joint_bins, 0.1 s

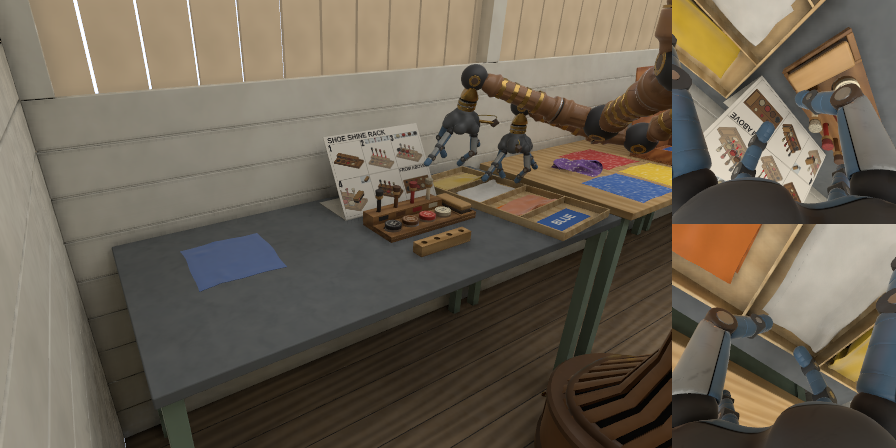R joints 21 45 -57 84 38 -107 41, 733 -87 54, 0 0 -100, 100 -2 0, 49, tips 0 -34 179, 146 0 157, 0 34 179, -146 0 158. L joints -47 61 75 106 -55 -102 -37, 725 254 190, 21 0 -98, -96 -18 -21, 48, tips 0 34 179, 146 0 157, 0 -33 179, -144 0 160. Torso joints 372. Base. Camera -379 1367 640, 79 -45 -42, -50 -86 -1

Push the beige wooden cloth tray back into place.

128 128 128 128 128 129 128 64 128 128 128 128 128 128 128 128 128 128 128 128 128 128 128 128 128 128 128 63 128 128 128 128 128 128 128 128 128 128 128 128 128 128 128 128
